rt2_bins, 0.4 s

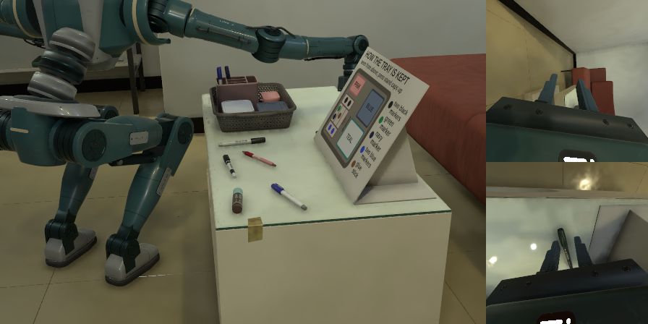R 351 -690 444, -31 -7 -95, -64 -72 26, 28. L 439 352 581, 80 -51 -30, 0 -51 86, 38. Base. Camera -1260 -1155 988, 82 43 -38, 45 -89 -4

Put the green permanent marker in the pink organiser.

0 129 128 122 128 128 126 189 128 128 128 128 128 128 168 128 128 128
